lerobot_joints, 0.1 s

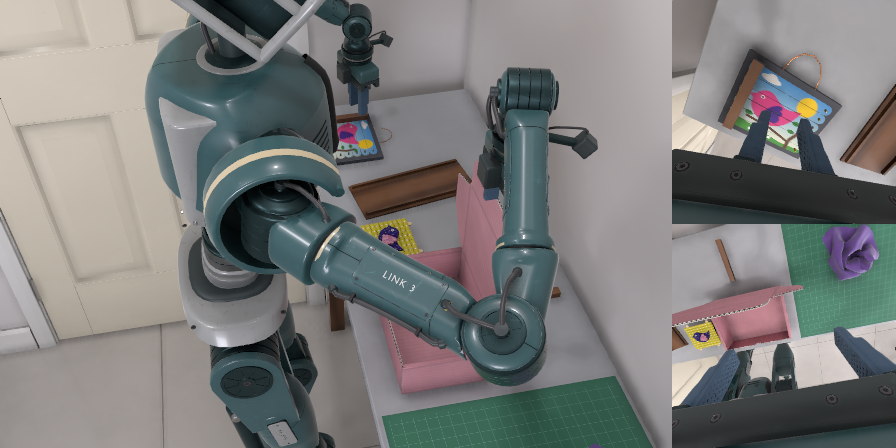R joints 83 51 -58 122 -79 115 -108, 361 -207 386, 0 0 -100, 0 -100 0, 110. L joints 72 92 -106 102 83 -57 29, 305 508 97, 0 0 -100, 29 -96 0, 32. Torso joints 504. Base. Camera 4 -934 1141, 12 71 -69, 98 -19 -3
{"right_j1.pos": 83.1, "right_j2.pos": 50.6, "right_j3.pos": -57.9, "right_j4.pos": 121.5, "right_j5.pos": -79.2, "right_j6.pos": 115.0, "right_j7.pos": -107.9, "right_grip.pos": 100, "left_j1.pos": 71.8, "left_j2.pos": 91.9, "left_j3.pos": -105.7, "left_j4.pos": 101.9, "left_j5.pos": 82.6, "left_j6.pos": -56.8, "left_j7.pos": 28.8, "left_grip.pos": 29, "t1.pos": 503.8, "forward.pos": 0.0, "left.pos": 0.0, "turn_left.pos": 0.0}

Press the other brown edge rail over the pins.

{"right_j1.pos": 83.1, "right_j2.pos": 50.6, "right_j3.pos": -57.9, "right_j4.pos": 121.5, "right_j5.pos": -79.2, "right_j6.pos": 115.0, "right_j7.pos": -107.9, "right_grip.pos": 100, "left_j1.pos": 71.8, "left_j2.pos": 91.9, "left_j3.pos": -105.7, "left_j4.pos": 101.9, "left_j5.pos": 82.6, "left_j6.pos": -56.8, "left_j7.pos": 28.8, "left_grip.pos": 29, "t1.pos": 503.8, "forward.pos": -0.9, "left.pos": -0.9, "turn_left.pos": -1.4}
